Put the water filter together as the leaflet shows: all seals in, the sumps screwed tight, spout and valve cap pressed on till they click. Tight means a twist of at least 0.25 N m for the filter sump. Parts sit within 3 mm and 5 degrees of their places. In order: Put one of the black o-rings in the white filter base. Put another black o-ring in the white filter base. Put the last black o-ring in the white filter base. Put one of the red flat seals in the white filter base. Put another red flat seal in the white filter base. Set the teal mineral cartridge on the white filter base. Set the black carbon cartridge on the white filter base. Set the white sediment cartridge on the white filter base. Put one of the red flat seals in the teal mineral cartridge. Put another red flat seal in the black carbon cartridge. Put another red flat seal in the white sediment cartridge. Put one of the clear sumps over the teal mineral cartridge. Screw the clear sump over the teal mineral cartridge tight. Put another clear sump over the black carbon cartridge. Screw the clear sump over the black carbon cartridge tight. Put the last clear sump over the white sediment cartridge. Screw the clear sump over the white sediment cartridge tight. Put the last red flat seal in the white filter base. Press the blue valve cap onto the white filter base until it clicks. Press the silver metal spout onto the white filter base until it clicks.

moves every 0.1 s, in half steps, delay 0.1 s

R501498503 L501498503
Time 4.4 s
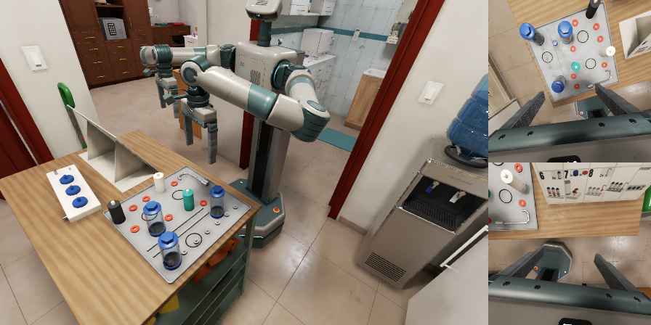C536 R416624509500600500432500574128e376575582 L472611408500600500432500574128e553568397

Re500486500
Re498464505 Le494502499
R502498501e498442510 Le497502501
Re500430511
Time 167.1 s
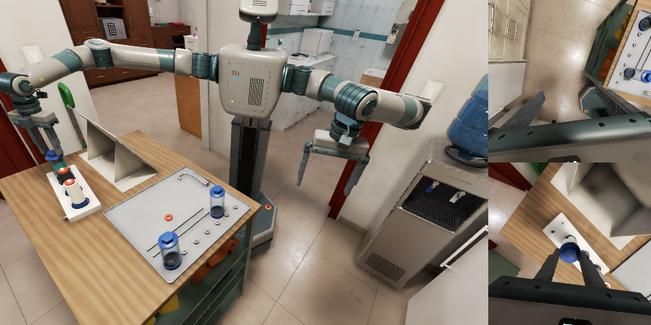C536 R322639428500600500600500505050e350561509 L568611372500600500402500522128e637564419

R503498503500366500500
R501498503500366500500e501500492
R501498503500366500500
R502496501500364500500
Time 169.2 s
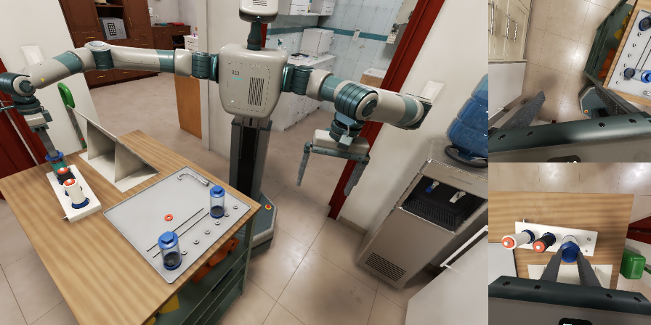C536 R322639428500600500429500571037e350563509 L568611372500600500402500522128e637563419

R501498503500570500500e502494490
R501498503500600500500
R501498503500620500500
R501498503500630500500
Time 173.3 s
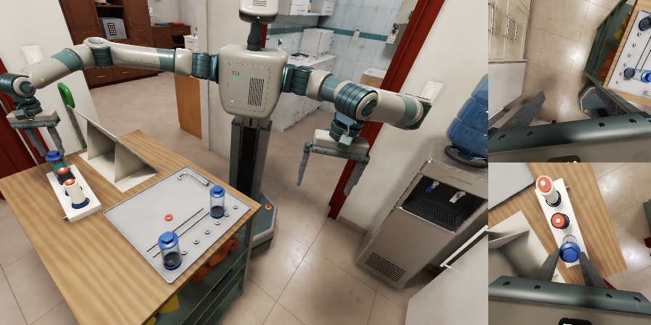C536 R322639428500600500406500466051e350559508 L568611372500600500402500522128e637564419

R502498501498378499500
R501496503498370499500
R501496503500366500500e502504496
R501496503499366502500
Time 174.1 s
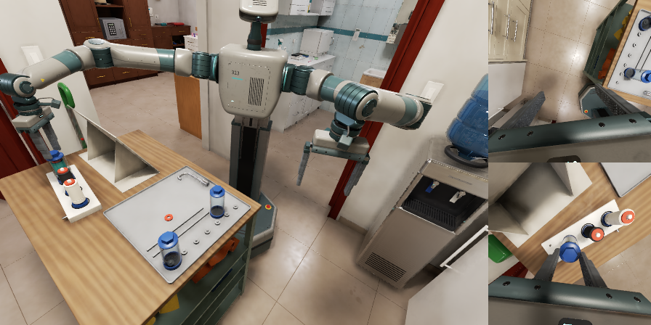C536 R322640429500600500532500405051e350560508 L568611372500600500402500522128e637564419

R504496502498366499500
R504498502500364500500
R503498503500364500500e502502496
R501498503500366500500
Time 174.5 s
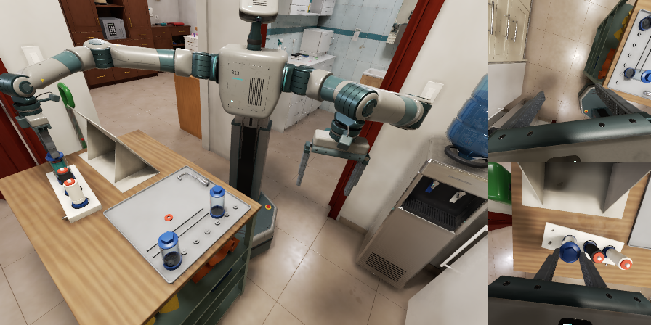C536 R322640428500600500585500448051e350561509 L568611372500600500402500522128e637564419

R501498503500366500500
R502496501500366500500
R503498503500366500500e502500496
R503496503500366500500
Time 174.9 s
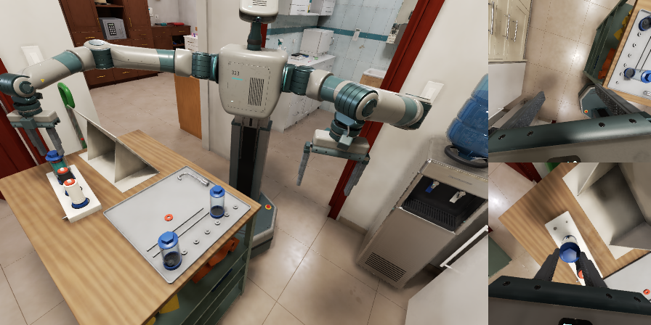C536 R322640428500600500594500535051e350562509 L568611372500600500402500522128e637564419

R503496503500366500500
R502498501500366500500
R502498501500366500500
R502498501500366500500e501500487
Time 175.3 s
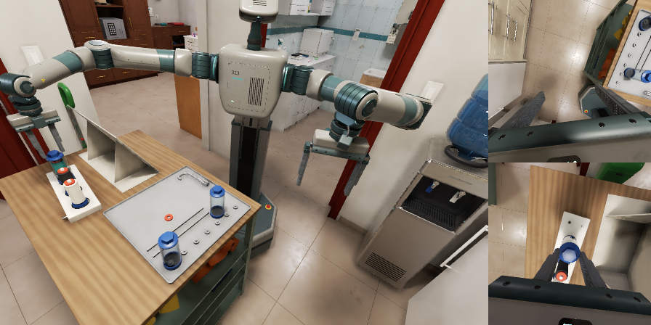C536 R322640429500600500541500591051e350562509 L568611372500600500402500522128e637564419

R503498503500368500500
R503496503500372500500
R503496503500386500500
R502496501500404500500
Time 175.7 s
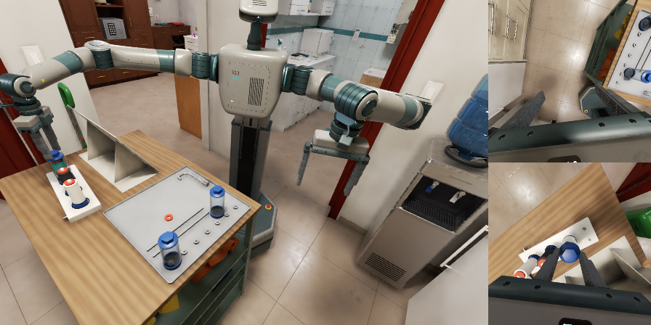C536 R322640429500600500465500594051e350562509 L568611372500600500402500522128e637564419

R502498501500430500500
R502498501500454500500
R502498501500476500500
hold
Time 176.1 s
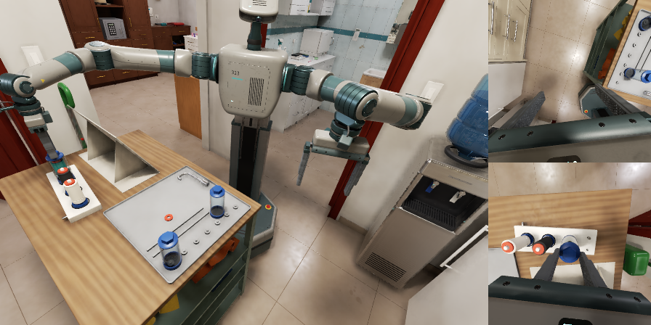C536 R322640429500600500432500573051e350563509 L568611372500600500402500522128e637564419

hold
R502496501500500500482
hold
hold
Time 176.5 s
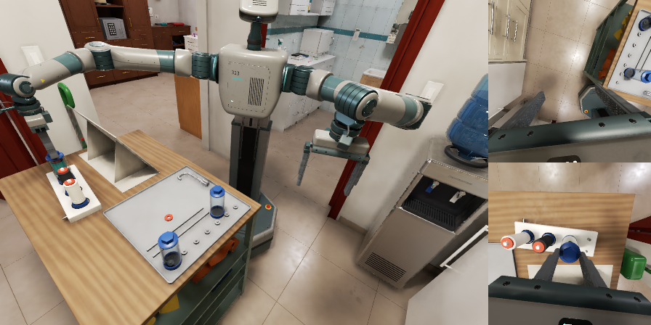C536 R322640428500600500429500570039e350563509 L568611372500600500402500522128e637564419

hold
R501498503499502502500
R501498503499514502495
R501498503499532502500
R501498503500564500500e502492490
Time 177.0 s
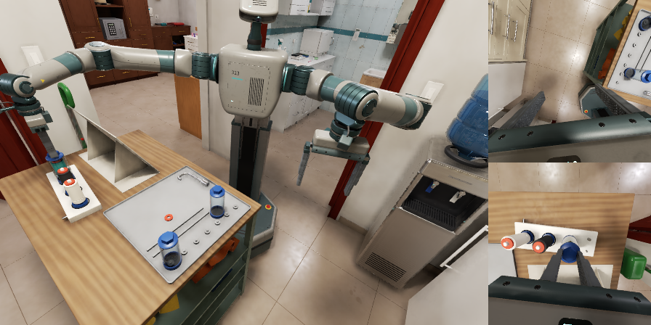C536 R322640428500600500432500573037e350563509 L568611372500600500402500522128e637564419

R502498501500590500500
R502498501500610500500
R502498501500620500500
R502498501500624500500
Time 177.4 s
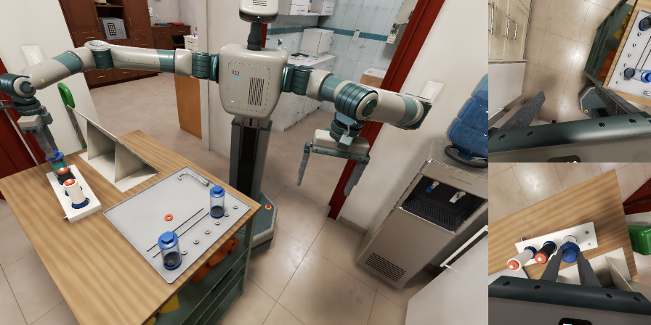C536 R322640428500600500478500598037e350562509 L568611372500600500402500522128e637564419

R502498501500626500500
R501498503500626500500e502492490
R503496503500626500500
R503496503500626500500
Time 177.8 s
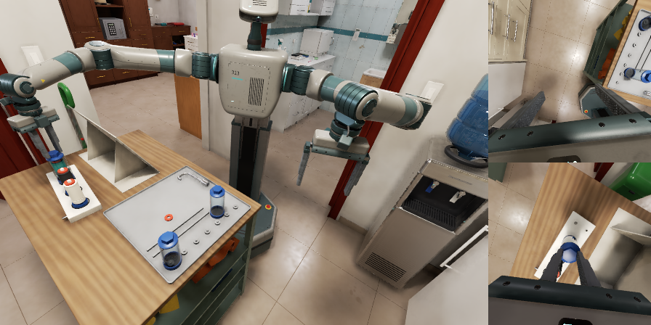C536 R322640428500600500542500591037e350562509 L568611372500600500402500522128e637564419

R503496503500626500500
R504496502500626500500
R504496502500626500500
R502496501500624500500
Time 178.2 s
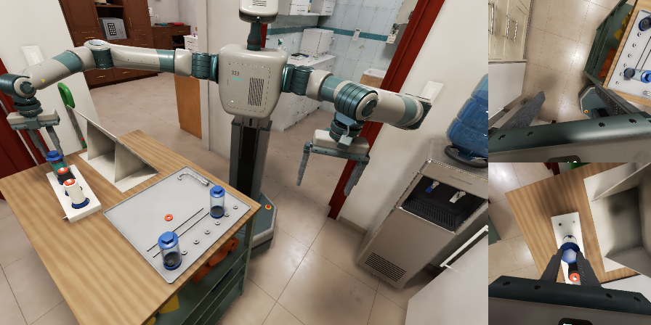C536 R322640428500600500596500529037e350562509 L568611372500600500402500522128e637564419

R501496503500624500500e502496490
R501496503500626500500
R501496503500626500500
R501498503500626500500e503494493
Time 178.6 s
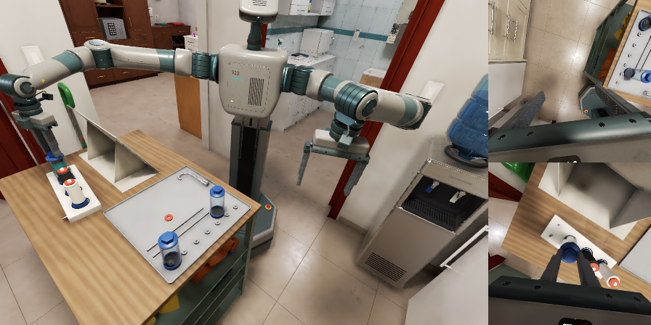C536 R322640428500600500594500466037e350561509 L568611372500600500402500522128e637564419

R501498503500626500500
R502498501500626500500
R502498501500626500500
R502498501500626500500
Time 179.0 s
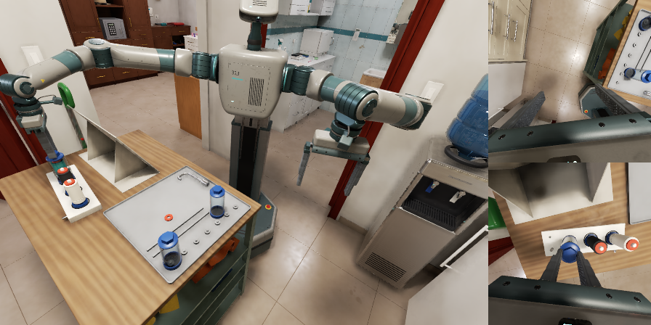C536 R322640428500600500545500411037e350560509 L569611372500600500402500522128e637564419

R501498503500624500500e502494490
R501498503500622500500
R501498503500616500500
R503498503500602500500
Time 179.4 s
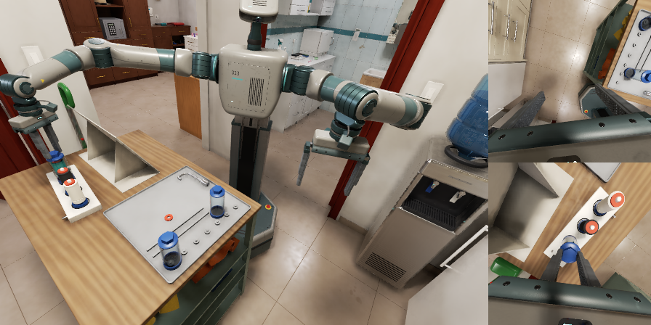C536 R322640428500600500465500406037e350560508 L568611372500600500402500522128e637564419

R503498503500584500500
R503496503500562500500
R503496503500542500500
R503496503500522500500
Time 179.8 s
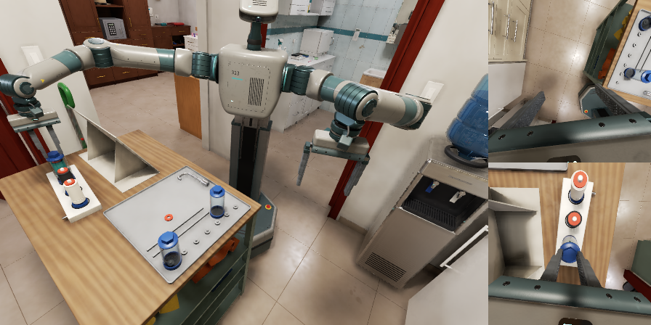C536 R322640428500600500426500433037e350560509 L568611372500600500402500522128e637564419

hold
hold
hold
R503496503500500500514
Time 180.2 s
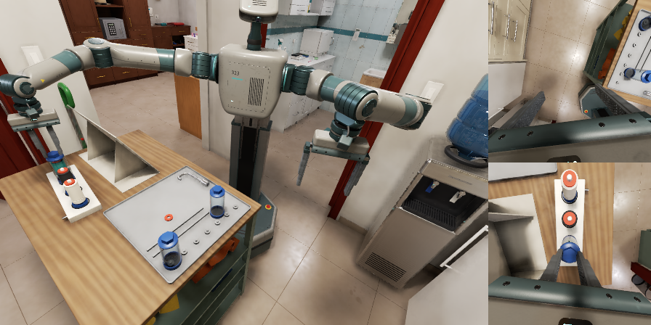C536 R322640428500600500421500438037e350560509 L568611372500600500402500522128e637564419

hold
hold
hold
R502498501500492500500
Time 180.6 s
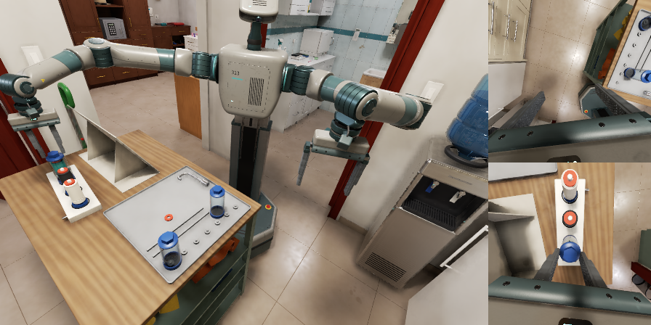C536 R322640429500600500421500438051e350560509 L568611372500600500402500522128e637564419

R502498501500478500500
R502498501500452500500e503494488
R502496501499420502500
R502496501499394502500
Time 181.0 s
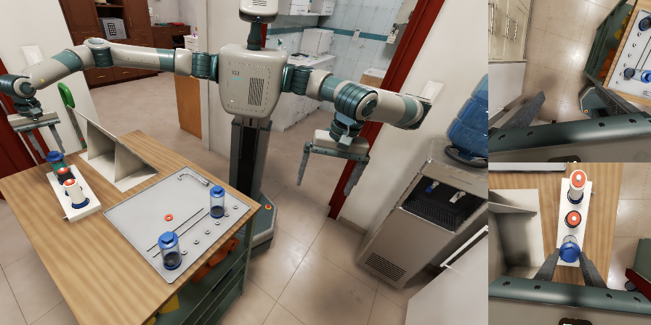C536 R322640429500600500438500421051e350559508 L568611372500600500402500522128e637564419

R504496502500380500500
R503498503500376500500
R501498503500374500500
R501498503500372500500e501504492
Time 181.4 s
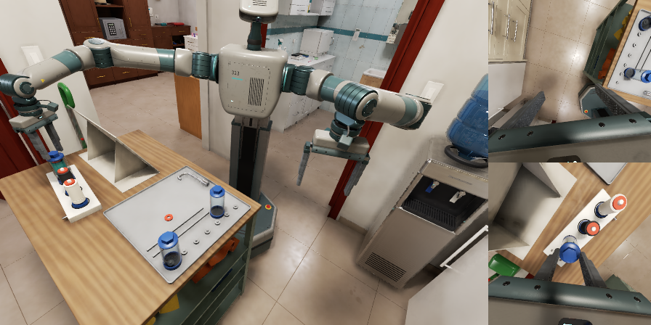C536 R322640429500600500506500400051e350560509 L568611372500600500402500522128e637564419

R501498503500372500500
R502496501500372500500
R502496501498372499500
R501496503498372499500e501500494
